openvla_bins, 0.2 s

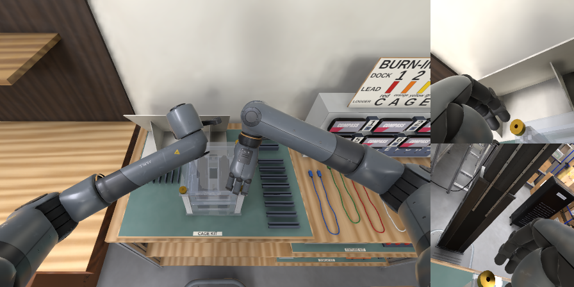R 88 122 616, -1 61 79, -36 74 -57, 35, tips 17 21 124, 26 73 124, 6 73 125, -15 73 121. L -99 -16 700, 1 62 78, 40 71 -58, 35, tips 16 -20 124, 26 -72 124, 6 -72 125, -15 -73 121. Base. Head -1 52. Camera 815, 0 -62 -78

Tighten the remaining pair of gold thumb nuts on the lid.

128 131 128 128 124 124 95 128 128 128 128 128 128 128 128 128 128 128 128 129 121 134 126 101 94 94 128 128 128 128 128 128 128 128 128 128 128 128 128 128 128 128 128
